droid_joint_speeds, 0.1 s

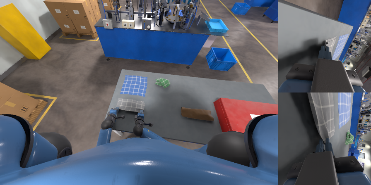R joints -59 -16 104 -50 -71 -13, 387 -22 827, 78 -11 -61, 60 -8 79, 10. L joints 1 -30 113 12 -32 75, 418 196 825, 78 -10 -62, 61 -8 79, 2. Torso joints 705. Base. Head 0 58. Camera 99 0 1616, 53 0 -85, 0 -100 0

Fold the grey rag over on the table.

[0.00, 0.00, 0.00, 0.00, 0.00, 0.00, 0.85, 0.00, 0.00, 0.00, 0.00, 0.00, 0.00, 0.85, 0.000, 0.000, 0.000, 0.00, 0.00, 0.00]
